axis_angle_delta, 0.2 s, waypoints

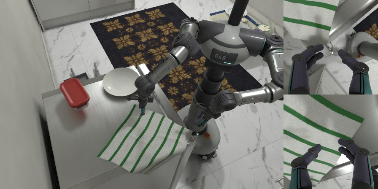R 433 -273 65, 1 -7 -100, -91 -41 2, 26, tips 0 -20 96, 8 17 97, -8 17 97. L 402 -28 71, 9 -39 -92, -100 -3 -8, 22, tips 0 17 96, 8 -16 96, -8 -16 96. Camera 934 -80 860, -58 -22 -79, -36 93 0

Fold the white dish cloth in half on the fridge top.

right position: -1.6 -1.4 -0.4; rotation: 0.15 0.02 -0.99 13.1; gripper: 0.8; thumb: 0.0 0.8 -0.3; index: 0.0 -0.6 -0.2; middle: 0.0 -0.7 -0.1
left position: 1.3 -1.6 -0.8; rotation: -0.72 -0.61 -0.31 1.1; gripper: 2.2; thumb: 0.0 0.0 0.0; index: 0.0 -0.1 0.0; middle: 0.0 -0.1 0.0
